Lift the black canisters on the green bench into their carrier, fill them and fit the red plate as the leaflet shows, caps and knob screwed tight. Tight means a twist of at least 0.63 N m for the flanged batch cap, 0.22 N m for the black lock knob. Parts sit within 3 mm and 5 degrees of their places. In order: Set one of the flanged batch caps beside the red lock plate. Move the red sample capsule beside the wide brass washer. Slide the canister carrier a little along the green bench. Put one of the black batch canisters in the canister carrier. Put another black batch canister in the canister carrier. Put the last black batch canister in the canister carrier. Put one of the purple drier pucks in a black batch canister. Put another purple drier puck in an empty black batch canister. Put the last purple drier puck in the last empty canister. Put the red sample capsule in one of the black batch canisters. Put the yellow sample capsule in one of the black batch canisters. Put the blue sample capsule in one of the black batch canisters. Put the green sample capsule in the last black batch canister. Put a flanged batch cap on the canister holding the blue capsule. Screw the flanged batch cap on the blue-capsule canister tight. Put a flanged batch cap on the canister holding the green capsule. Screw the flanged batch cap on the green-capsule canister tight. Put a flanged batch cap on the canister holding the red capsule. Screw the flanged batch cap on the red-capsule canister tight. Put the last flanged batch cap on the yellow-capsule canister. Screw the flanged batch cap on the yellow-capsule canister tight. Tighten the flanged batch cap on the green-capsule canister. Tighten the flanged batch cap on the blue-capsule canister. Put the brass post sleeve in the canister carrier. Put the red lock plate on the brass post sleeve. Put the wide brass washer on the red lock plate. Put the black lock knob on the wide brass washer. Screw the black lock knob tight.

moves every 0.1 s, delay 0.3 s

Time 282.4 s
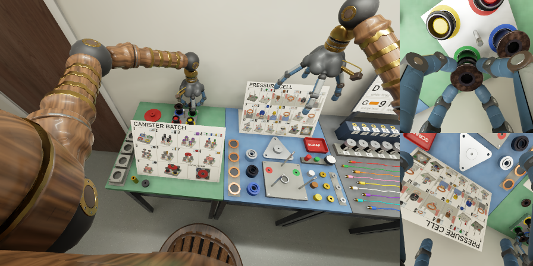C555 R605619384500600500405500531195t500390679i609500679m500609679r391500679e641589295 L488689434499600500401499488048t500534678i533501678m500467678r466500678e417574369

hold
L500508499
L499515499
L499511498
hold
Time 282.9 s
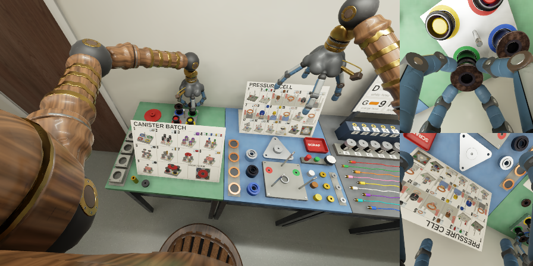C555 R605619384500600500405500531195t500390679i609500679m500609679r391500679e641589295 L488689434499600500401500488048t500534678i533501678m500467678r466500678e418576369

hold
hold
hold
L500499499t500493497i491500496m500509496r510500496
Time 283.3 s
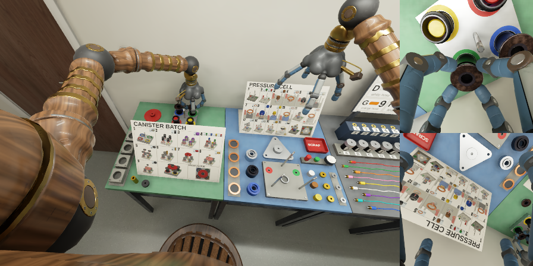C555 R605619384500600500405500531195t500390679i609500679m500609679r391500679e641589295 L488693434499600500401499488048t500534678i533501678m501467678r466500678e418578369

Lt500500501i499500500m500501500r501500500
Lt500501500i501500500m500499500r499500500
Lt500501500i501500500m500499500r499500500
Lt500502499i502500499m500498499r498500499
Li501500500
Li501500500m500499500
hold
L500494498i502500500m500498501r499500501
L500486498t500501501i502500501m500498501
L500485498t500497501i496499501m499503501r502500501e503492502
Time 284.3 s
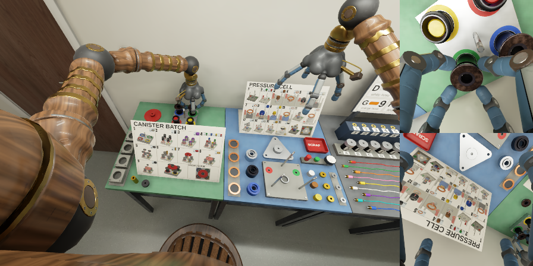C555 R605619385500600500405500531195t500390679i609500679m500609679r391500679e641589295 L488693434499600500401499488055t500538678i537501678m501464677r463500677e418578369

L500491499t500491501i490499501m499509501r508500501
Lt500489500i488499500m500511500r511500500
Lt500488500i487500500m500513500r512500500
Li494500500m500506500r512500500
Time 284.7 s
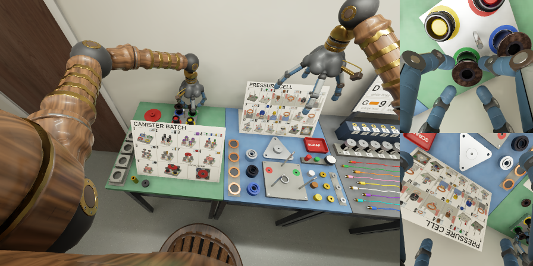C555 R605619384500600500405500531195t500390679i609500679m500609679r391500679e641589295 L488688434499600501401500488053t500536679i536500679m500464679r463500678e417574369

Lt500495500i494500500m500506500r505500500
L500499498i498500499m500502499
Lt500496498i492500497m500508497r505500497
Lt500498500i498500500m500502500r502500500
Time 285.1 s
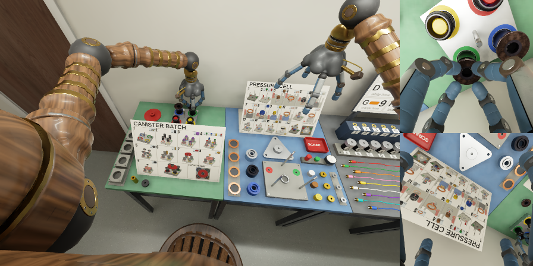C555 R605619385500600500405500531195t500390679i609500679m500609679r391500679e641589295 L488688434499600500401499488028t500523679i524500679m500476679r476500679e417574369

Lt500497499i495500498m500504498r505500498
Lt500494497i491500496m500508496r509500496
Lt500501501i502500501m500499501r500500501
L500499499500489500500
